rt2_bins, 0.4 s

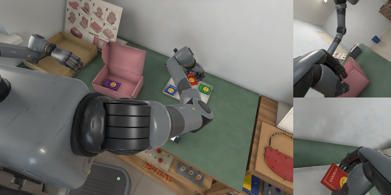R 650 -445 64, 0 0 -100, 48 -88 0, 49, tips 16 12 124, 26 78 125, 6 77 125, -15 77 121. L 503 171 110, 3 -61 -80, 28 77 -57, 10, tips 17 -34 124, 25 -60 124, 6 -60 124, -14 -60 121. Base. Camera -66 -271 773, 58 6 -81, 19 -98 7

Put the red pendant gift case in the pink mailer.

0 85 180 148 132 129 171 163 128 128 128 128 128 128 128 128 128 128 128 128 128 128 128 128 128 128 228 128 128 128 128 128 128 128 128 128 128 128 128 128 128 128
